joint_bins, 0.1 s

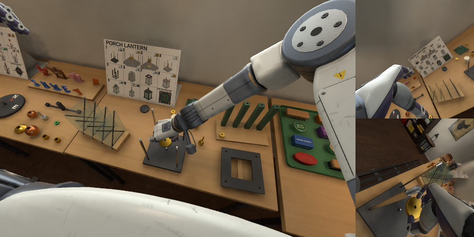R joints 104 -10 -142 96 -127 -3 -147, 395 139 867, 16 4 -99, -31 95 -1, 32, tips 17 15 110, 16 79 109, 7 45 63, -10 43 56, -22 41 51. L joints -4 78 58 115 89 -109 15, 358 486 1267, 0 0 -100, -100 0 0, 96, tips 15 12 123, 21 -106 124, 4 -106 125, -13 -107 122, -28 -104 102. Torso joints 754. Base. Head 14 55. Camera 119 19 1455, 56 14 -82, 24 -97 0

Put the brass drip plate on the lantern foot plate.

118 128 127 121 125 130 125 46 128 128 128 128 128 128 128 128 128 128 128 128 128 128 128 128 127 129 128 128 127 127 255 128 128 128 128 128 128 128 128 128 128 128 128 128 128 128 128 128 128 128 128 128
